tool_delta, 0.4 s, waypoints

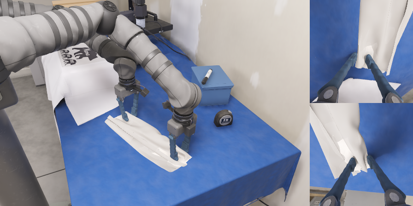R 93 647 590, 0 100 0, 74 0 67, 39. L -106 647 801, 0 100 0, -75 0 -67, 28. Camera 664, 0 59 81, 100 -1 0

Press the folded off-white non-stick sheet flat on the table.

R500490502500500500514 L500500500
